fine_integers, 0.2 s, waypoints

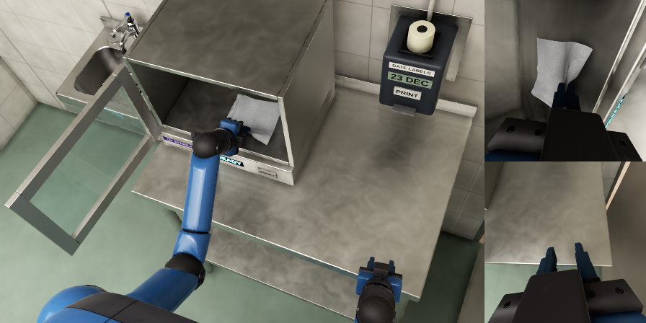R 511 -170 105, 70 12 -71, 17 -99 0, 34. L 754 312 125, 72 0 -69, -69 0 -72, 3. Camera 77 -229 1325, 41 35 -84, 42 -89 -17
51080,-17019,10462,-28305,-2436,-11771,3449,75405,31153,12468,-17475,17500,-7486,319

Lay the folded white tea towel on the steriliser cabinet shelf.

51068,-17015,10468,-28305,-2436,-11772,3449,75161,31139,12642,-17474,17503,-7483,2619
